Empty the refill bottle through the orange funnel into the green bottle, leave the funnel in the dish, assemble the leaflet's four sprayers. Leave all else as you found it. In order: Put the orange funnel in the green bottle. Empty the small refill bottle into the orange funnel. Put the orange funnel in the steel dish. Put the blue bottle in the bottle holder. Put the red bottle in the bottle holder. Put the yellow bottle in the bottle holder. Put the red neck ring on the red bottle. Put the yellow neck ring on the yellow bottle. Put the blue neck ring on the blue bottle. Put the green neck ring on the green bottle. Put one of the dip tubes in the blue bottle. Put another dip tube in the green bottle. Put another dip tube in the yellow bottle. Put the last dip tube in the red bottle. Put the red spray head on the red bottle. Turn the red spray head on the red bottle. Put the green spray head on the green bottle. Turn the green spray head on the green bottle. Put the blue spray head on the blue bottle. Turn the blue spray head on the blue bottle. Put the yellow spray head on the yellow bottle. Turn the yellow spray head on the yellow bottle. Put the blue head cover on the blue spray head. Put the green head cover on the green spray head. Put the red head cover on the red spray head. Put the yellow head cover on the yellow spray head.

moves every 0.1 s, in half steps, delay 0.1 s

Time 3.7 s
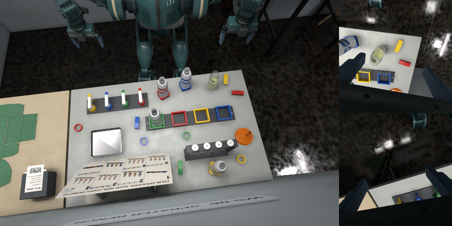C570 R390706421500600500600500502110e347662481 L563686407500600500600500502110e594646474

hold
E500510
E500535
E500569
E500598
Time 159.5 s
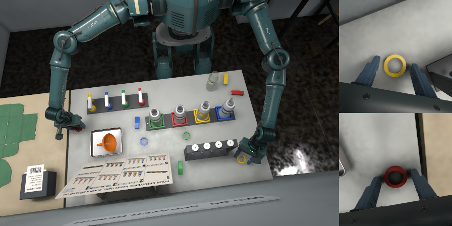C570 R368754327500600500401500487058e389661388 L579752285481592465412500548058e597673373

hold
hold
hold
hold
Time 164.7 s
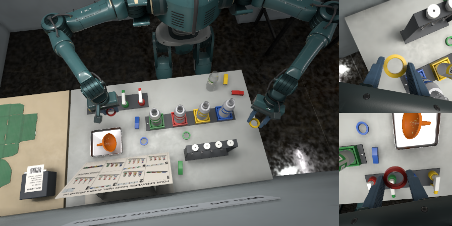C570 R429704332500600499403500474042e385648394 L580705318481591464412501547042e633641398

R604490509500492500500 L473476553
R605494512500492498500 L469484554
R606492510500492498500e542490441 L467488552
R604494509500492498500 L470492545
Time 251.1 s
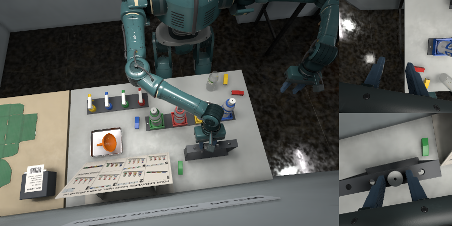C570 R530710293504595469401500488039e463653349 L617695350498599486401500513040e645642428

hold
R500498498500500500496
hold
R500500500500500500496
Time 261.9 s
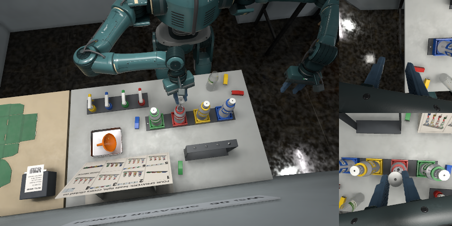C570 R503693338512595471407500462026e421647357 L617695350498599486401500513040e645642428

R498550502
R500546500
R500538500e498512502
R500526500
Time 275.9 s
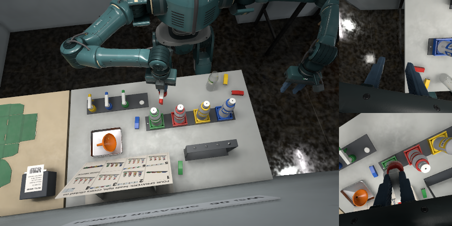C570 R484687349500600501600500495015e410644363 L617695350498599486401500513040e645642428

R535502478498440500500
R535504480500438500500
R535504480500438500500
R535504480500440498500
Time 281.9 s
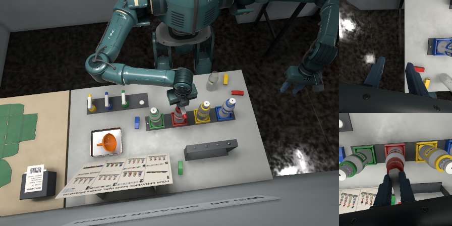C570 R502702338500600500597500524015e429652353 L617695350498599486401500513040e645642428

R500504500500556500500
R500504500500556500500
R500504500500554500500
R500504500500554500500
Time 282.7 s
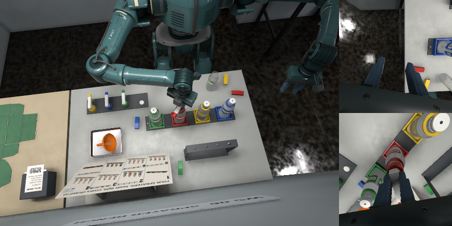C570 R502702338499600500585501447015e430653353 L617695350498599486401500513040e645642428

R500504500500556500500
R500506500500556500500
R500504500500556498500
R500504500500554498500
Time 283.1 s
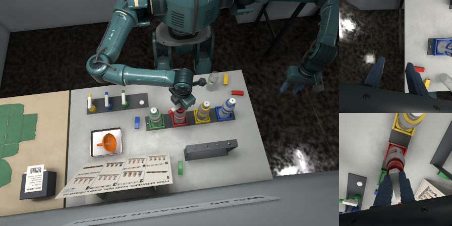C570 R502702338499600500557500418015e430654353 L617695350498599486401500513040e645642428

R502504500500554500500
R502504500500556500500
R502504500500556500500
R500504500500554498500
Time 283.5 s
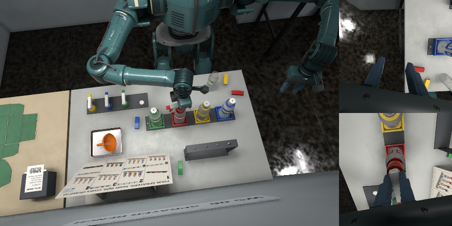C570 R502702338499600500521500402015e430655353 L617695350498599486401500513040e645642428

R502504500500552498500
R502504498500544498500
R502504498500532500500
R502504500500518500500
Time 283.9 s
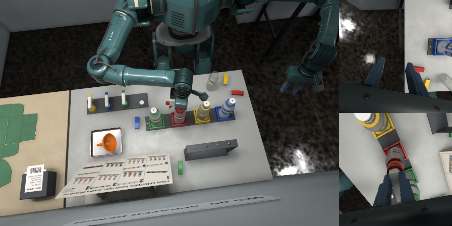C570 R502702338499600500487500401015e430655354 L617695350498599486401500513040e645642428

R502504500500508498500
hold
hold
R502504500500502498500
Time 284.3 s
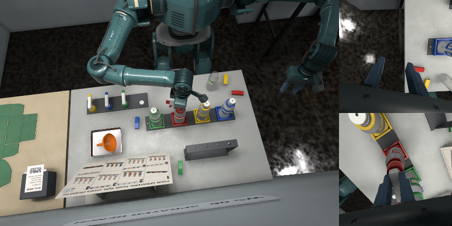C570 R502702338499600500481500402015e430655353 L617695350498599486401500513040e645642428

R502504500500510498500
R500504500500518498500
R500504498500516498500
R502504498500510498500
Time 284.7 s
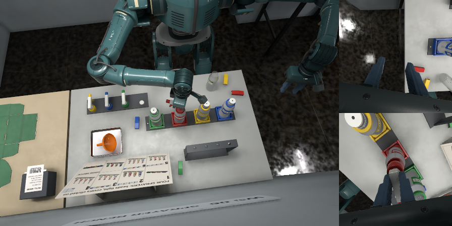C570 R502702338500600500473500404015e430655354 L617695350498599486401500513040e645642428

R502504500500524500500
R502506500500544500500
R502504500500554498500
R500504500500554498500
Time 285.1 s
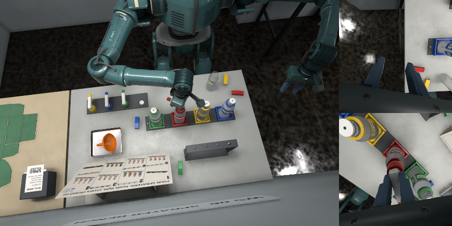C570 R503702338499600500453500412015e430656353 L617695350498599486401500513040e645642428

R502504500500556500500
R502504498500556500500
R502504498500556500500
R500504500500556498500
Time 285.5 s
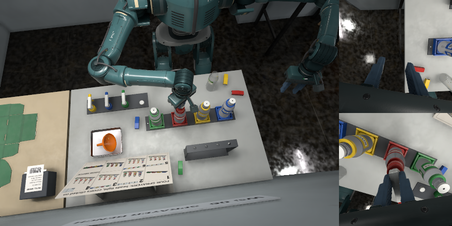C570 R503702338499600501422500437015e430656353 L617695350498599486401500513040e645642428

R500504500498556498500
R500504500500556500500
R502504498500556500500
R502504498500556500500
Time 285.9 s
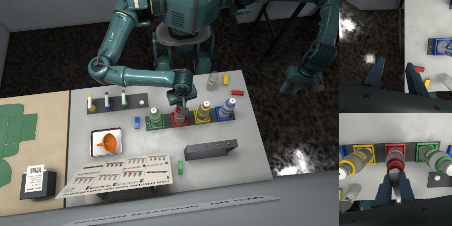C570 R503703338500600501404500473015e430657354 L617695350498599486401500513040e645642428

R500504500500556500500
R500504500498556500500
R500504500498556500500
R500504498500556500500
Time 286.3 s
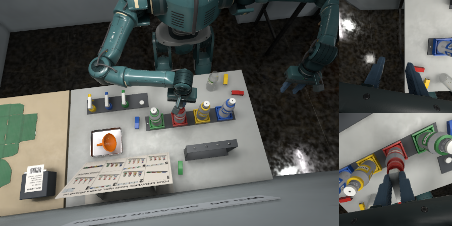C570 R503703338500600500401500513015e430658354 L617695350498599486401500513040e645642428

R500504498500556500500
R500504498500556500500
R500504500500556500500
R500504500500556500500
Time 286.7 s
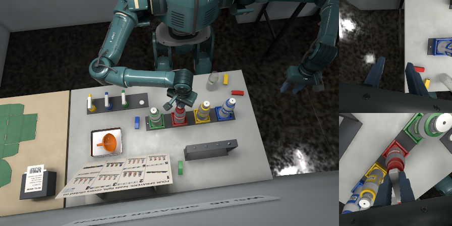C570 R503703338500600501414500551015e430659354 L617695350498599486401500513040e645642428

R500504500500556500500
R500504500500556500500
R500504500500556500500
R500504500500556500500
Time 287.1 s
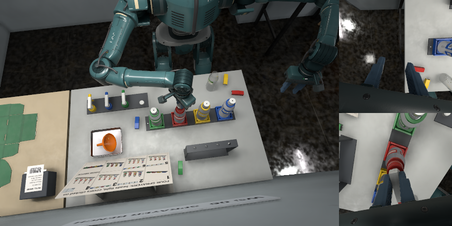C570 R503703338500600500441500581015e430660354 L617695350498599486401500513040e645642428

R500504500500556500500
R500504498500554500500
R500504498500544500500
R500504500500532500500
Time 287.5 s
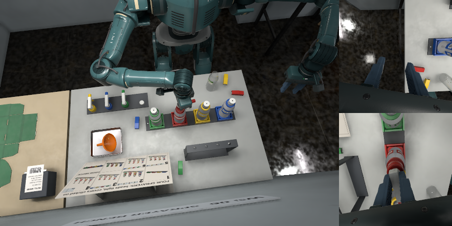C570 R503703338500600500476500597015e430661354 L617695350498599486401500513040e645642428

R500504500500518500500
hold
hold
R500504500500500500515
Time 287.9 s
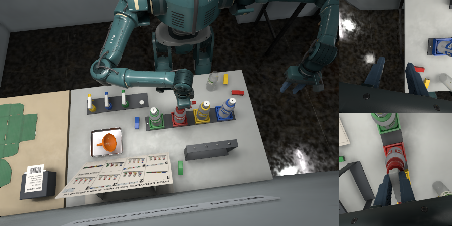C570 R503703338500600500487500599015e431661354 L617695350498599486401500513040e645642428

hold
hold
hold
hold
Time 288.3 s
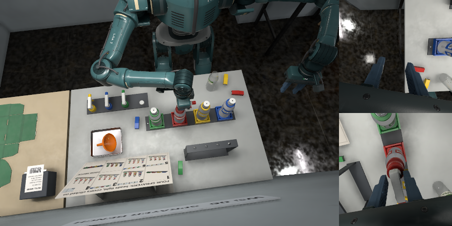C570 R503703338500600500487500599030e431661354 L617695350498599486401500513040e645642428

R498492500
R498482500
R500478498
R502482498500494500500
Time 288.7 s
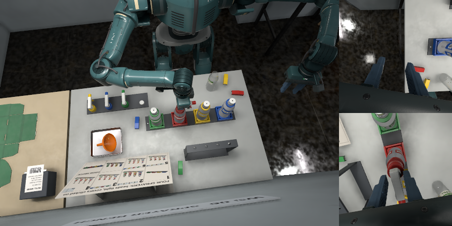C570 R502701338500600500487500599030e430661354 L617695350498599486401500513040e645642428

R500488500500458500500
R500496502500418500500
R500500502500396500500
R500502500500392500500
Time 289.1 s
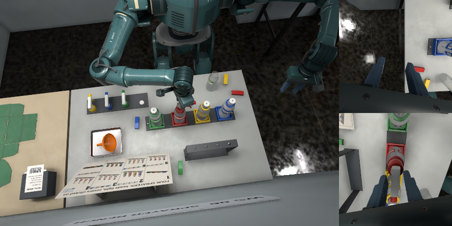C570 R503699338500600500450500586030e431659354 L617695350498599486401500513040e645642428

R500500500500392500500
R500500500500394500500
R500500500500394500500
R500500500500392500500
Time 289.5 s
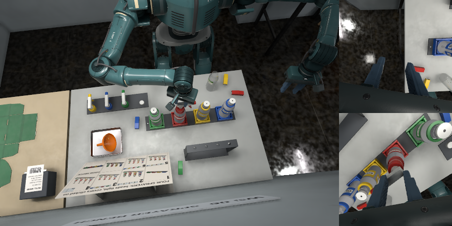C570 R503699338500600500403500525030e431658353 L617695350498599486401500513040e645642428

R500500500502392500500
R500500500502394500500
R500500500500394498500
R500500500500392498500
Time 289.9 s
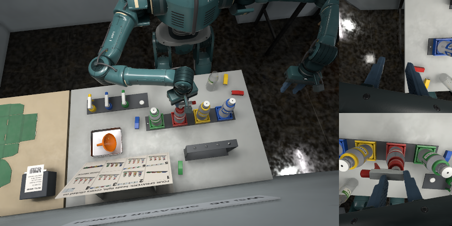C570 R503699338499600501414500450030e431657353 L617695350498599486401500513040e645642428

R500500500500392500500
R500500500500392500500
R500500500500392500500
R500500500500400498500
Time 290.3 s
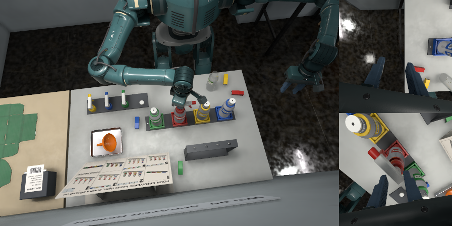C570 R503699338500600500475500403030e430656353 L617695350498599486401500513040e645642428

R500500500500438498500
R500502500500476500500
R500506498
R500510498
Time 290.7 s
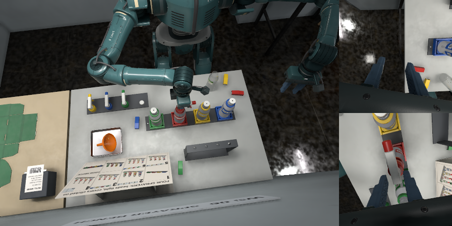C570 R503699338500600500513500401030e430656353 L617695350498599486401500513040e645642428

R500512500
R500514500
R500514500
R500512500
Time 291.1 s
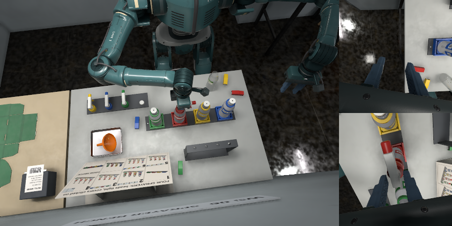C570 R503702338500600500513500401030e430657354 L617695350498599486401500513040e645642428

R500508500
hold
hold
hold
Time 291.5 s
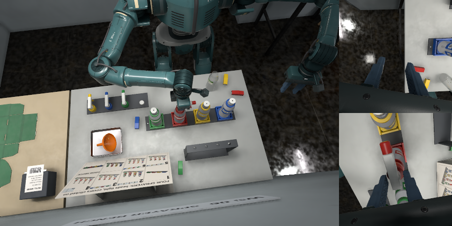C570 R503703338500600500513500401030e430658354 L617695350498599486401500513040e645642428

R500500500500500500493
hold
hold
R500500500500500500493
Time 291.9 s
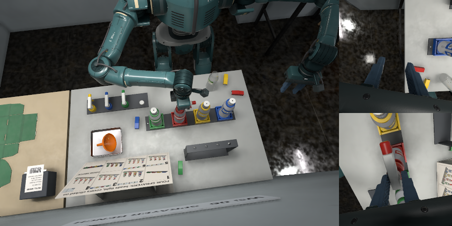C570 R503703338500600500513500401023e430658354 L617695350498599486401500513040e645642428

hold
R500500500500500500493
hold
R500500500500500500493
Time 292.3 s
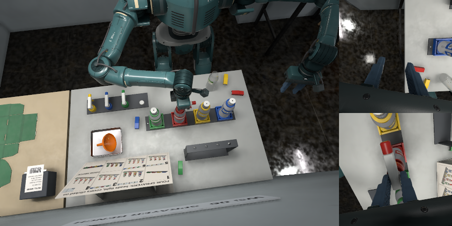C570 R503703338500600500513500401020e430658354 L617695350498599486401500513040e645642428

hold
hold
R500500500500506500500
R500502500500518500500
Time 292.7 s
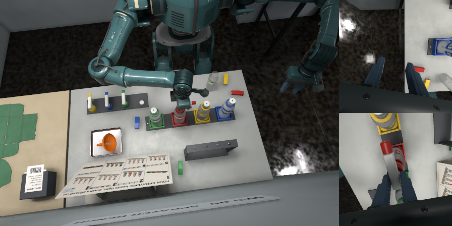C570 R503703338500600500512500401020e430658354 L617695350498599486401500513040e645642428

R500504500500520500500
hold
R500506500500514500500
R500504500500534500500
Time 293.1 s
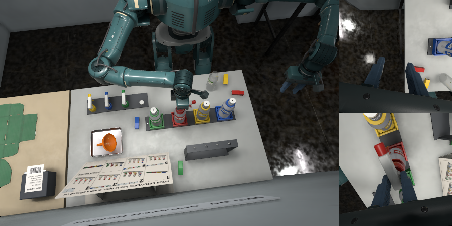C570 R503703338500600500502500400020e430658354 L617695350498599486401500513040e645642428

R500504500500552500500
R498504498500558500500
R500504498500558500500
R500504500500558500500
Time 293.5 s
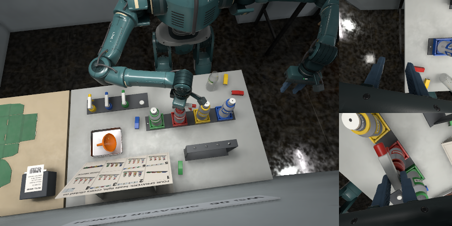C570 R503703338500600500466501406020e430658354 L617695350498599486401500513040e645642428

R500504500500558500500
R500504500500558500500
R500502500500558500500
R500502500500558500500
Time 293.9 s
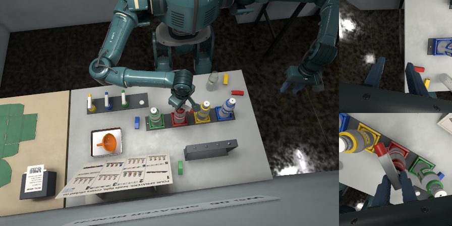C570 R503704338500600500431500428020e430659354 L617695350498599486401500513040e645642428

R500504500500558500500
R500504500500556500500
R500504500500556500500
R500502500500558500500
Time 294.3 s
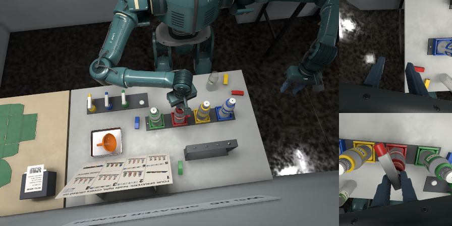C570 R503704338500600500407500462020e430660354 L617695350498599486401500513040e645642428

R500502500500558502500
R500504500500556502500
R500504500500556500500
R500504500500558500500
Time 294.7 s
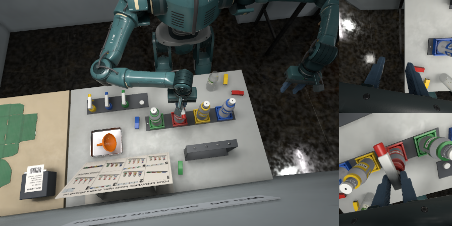C570 R503704338500600500400500503020e430661354 L617695350498599486401500513040e645642428

R500504500500558500500
R500502500500556500500
R500502500500556500500
R500504500500558500500
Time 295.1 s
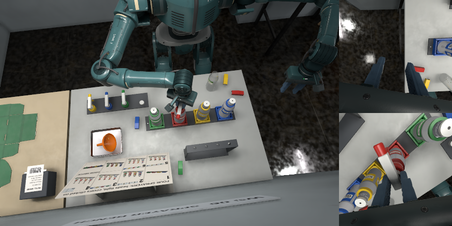C570 R503704338500600500410500544020e431662354 L617695350498599486401500513040e645642428

R500502500500558500500
R500502500500556500500
R500504498500556500500
R500504500500556500500
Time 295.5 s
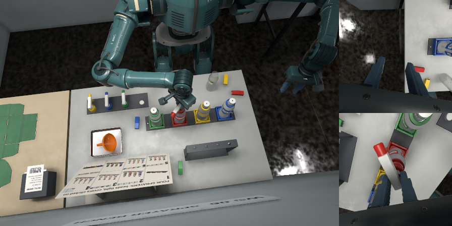C570 R503704338500600500436500576020e431664354 L617695350498599486401500513040e645642428

R500502500500558500500
R500502500500558500500
R500502498500550500500
R502504498500540500500
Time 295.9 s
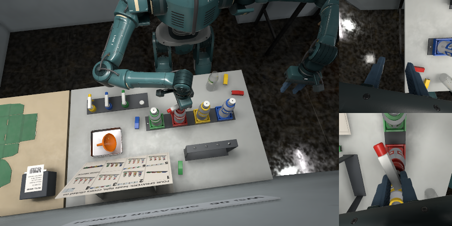C570 R502704338500600500472500596020e431665355 L617695350498599486401500513040e645642428

R502504500500526500500
hold
R500504500
hold
